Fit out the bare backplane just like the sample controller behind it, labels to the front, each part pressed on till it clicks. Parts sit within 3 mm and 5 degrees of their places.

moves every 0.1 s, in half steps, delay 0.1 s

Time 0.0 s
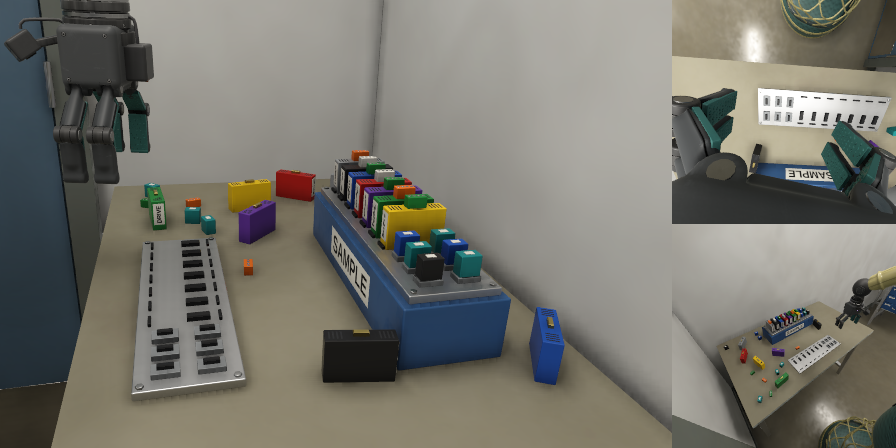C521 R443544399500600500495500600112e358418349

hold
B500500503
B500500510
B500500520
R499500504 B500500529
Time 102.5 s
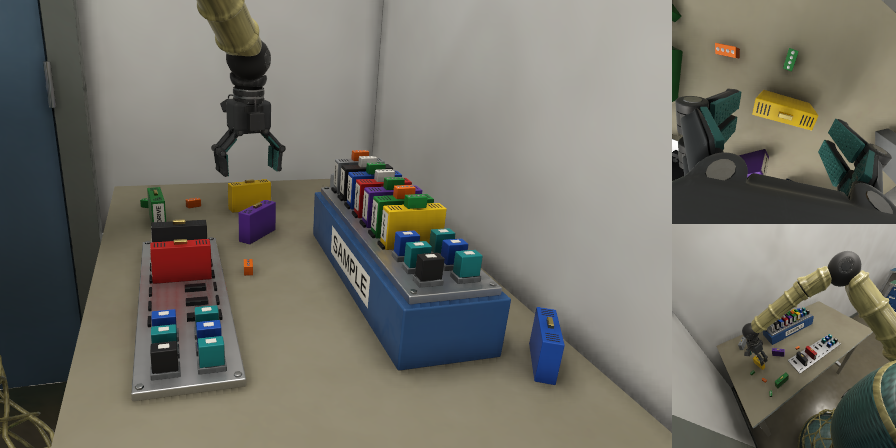C521 R461585542500600500588500548106e434458448

hold
R500504500
R500516500
R500530502
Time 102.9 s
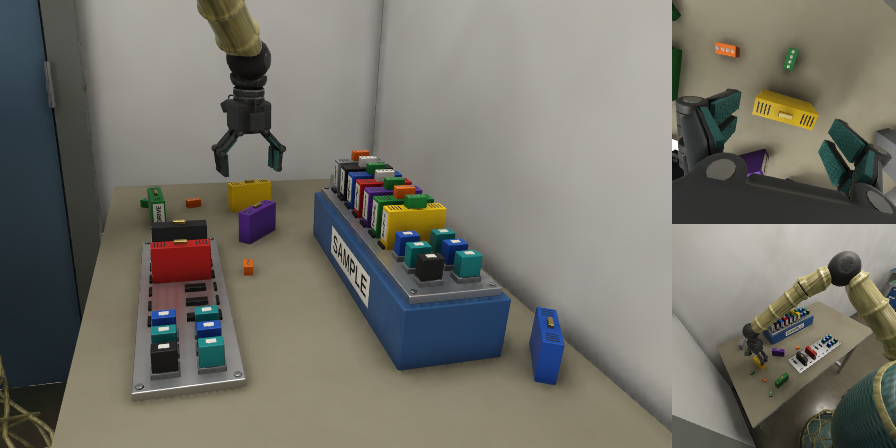C521 R461585542500600500588500548106e434458448

R500538502e509518514
R500538500e510520512
R498530502e506516511
R497518503e502510509
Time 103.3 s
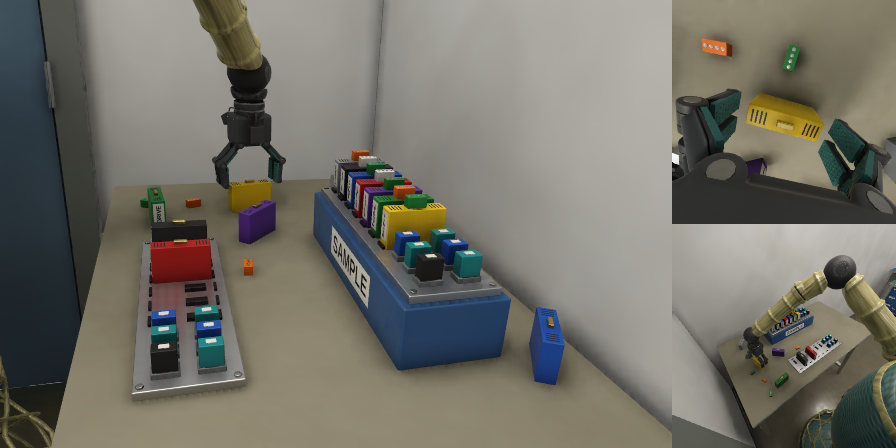C521 R461593542499600500588500548106e436461450

Re501502504
R500500500
hold
R500500500500500498460
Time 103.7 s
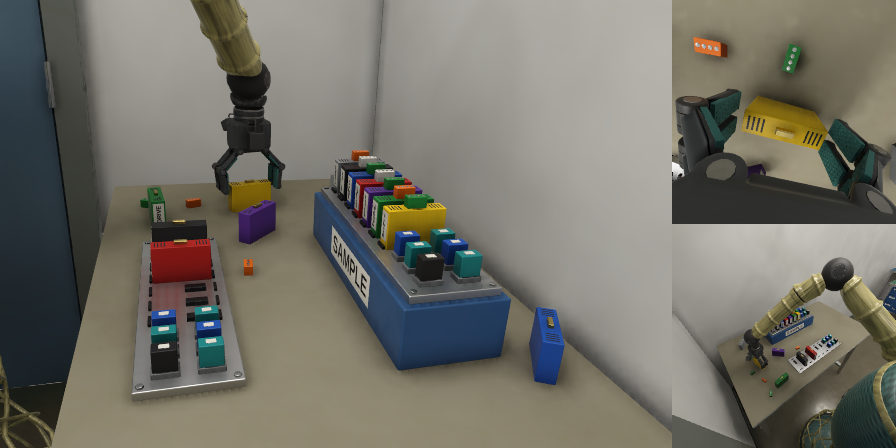C521 R461595542500600500588500548106e436462451

R500500500500500498460
R498500500500500500460
R500500500500500500460
R500498500500500500490
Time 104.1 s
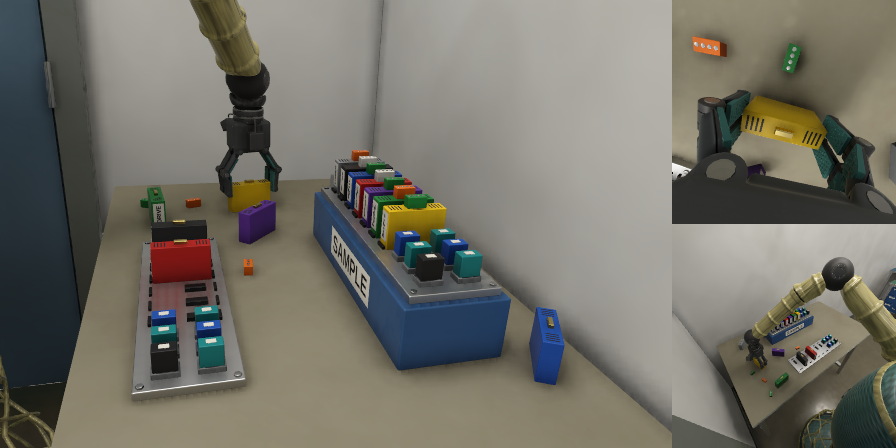C521 R461595542500600500588500548090e436462452

R500486500500500500490
R500472502500500500490
R500462500e497486485
R500460500
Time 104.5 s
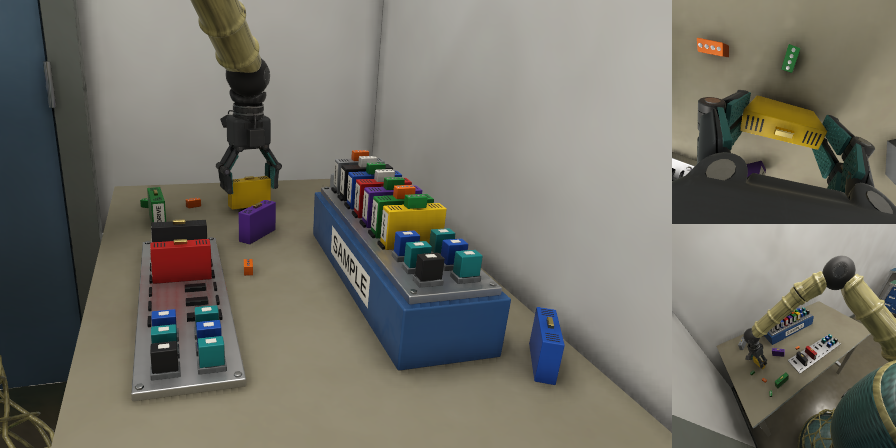C521 R461592543500600500588499548089e435460451

R500474500
hold
hold
hold
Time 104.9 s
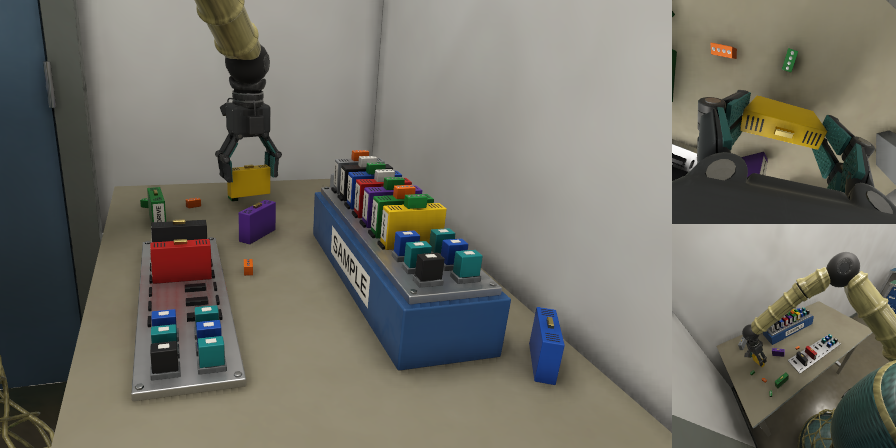C521 R461587543500600500588499548089e434458449

R499488496500490500500
R499474485500480500500
R497464467500466500500
R496462446500454502500e520484429
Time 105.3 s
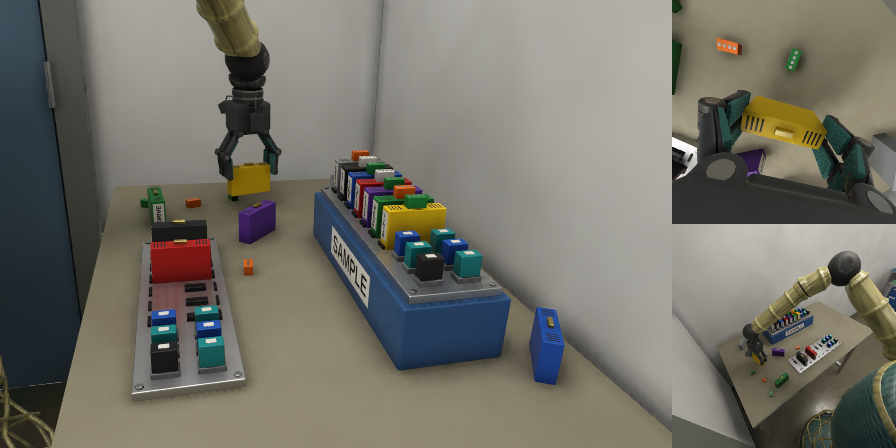C521 R461584541500600500584499555089e434457446

R496466425500446502500e528488408
R497472411500440502500e529490396
R497476403498436500500e526492389
R497476401498436500500e523496386
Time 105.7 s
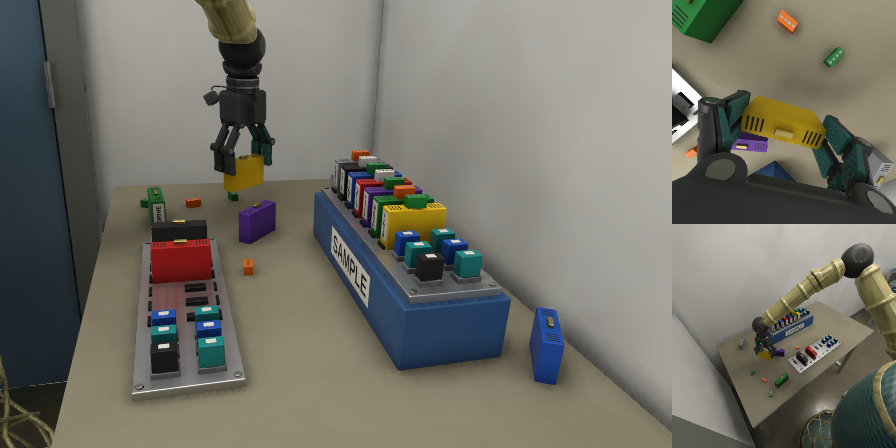C521 R460577526500600501556499583089e439453427

R498480397498436502500e519502383
R496484395498436502500e518508381
R495486392498436502500e515512376
R493488392500436500500e509514377
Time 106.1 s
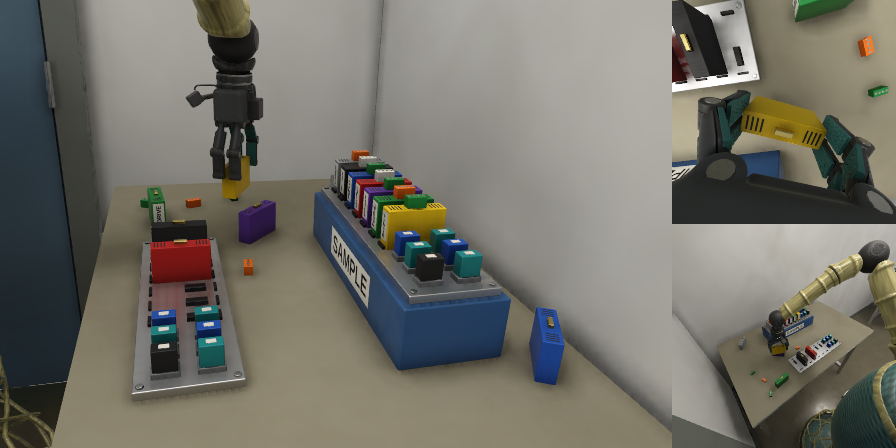C521 R460573507500600500516500599089e444454401

R493490392500436500500e502518378
R493488394498436502500e498524379
R492490396498436502500e493530382
R492494398498436500500e489534383
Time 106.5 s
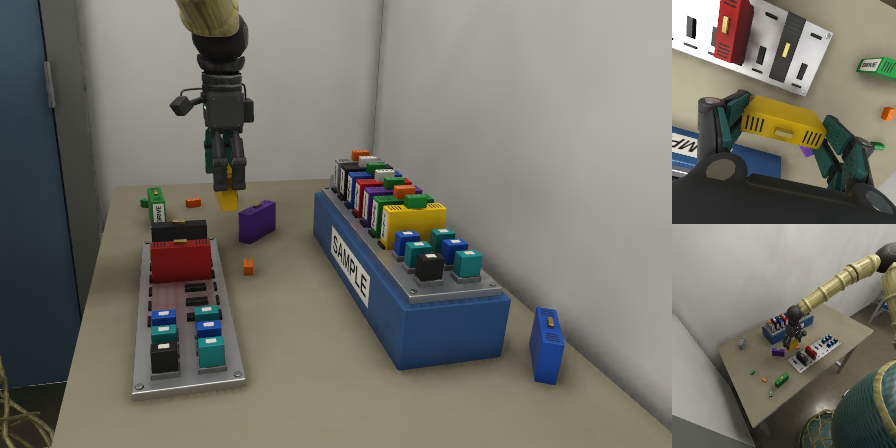C521 R458570480500600501462499592089e445458374

R493496394498436500500e483538382
R493500392498436502500e475542380
R493504394498436502500e472548383
R494506398498436500500e469550389
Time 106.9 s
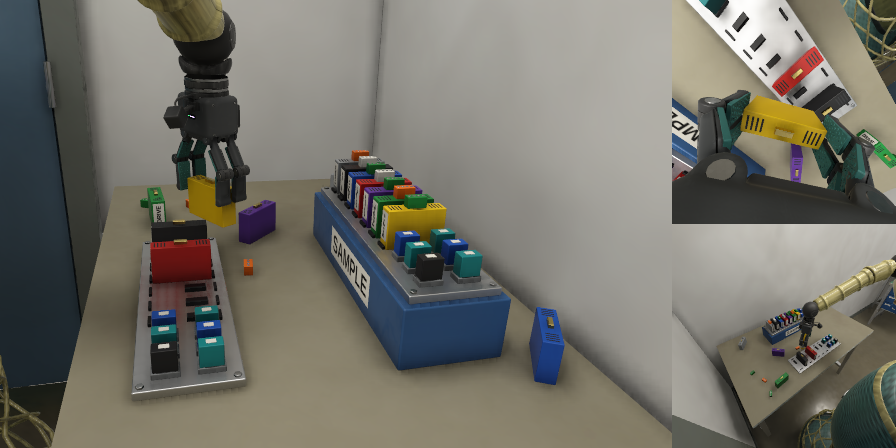C521 R457570457500600501423500563089e441466347

R493514400498436500500e466554394
R493524402498436502500e463560400
R495532411498440502500e464560410
R497536421498446500500e468558423
